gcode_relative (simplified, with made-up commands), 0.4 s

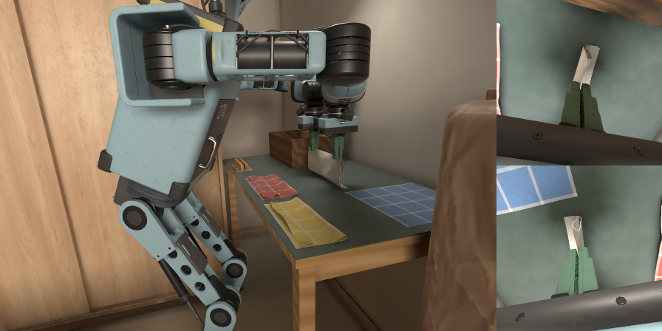R 451 61 884, 1 0 -100, -94 -34 0, 2. L 397 213 883, 0 0 -100, 94 35 0, 2. Base. Camera 270 -787 1073, -12 96 -24, 99 11 -6

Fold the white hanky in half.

T1 G91 G1 X-26.3 Y-8.5 Z-23.3 A0.0 B0.0 C0.0 S0.0
T2 G91 G1 X-24.8 Y-9.4 Z-22.7 A0.0 B0.0 C0.0 S0.0
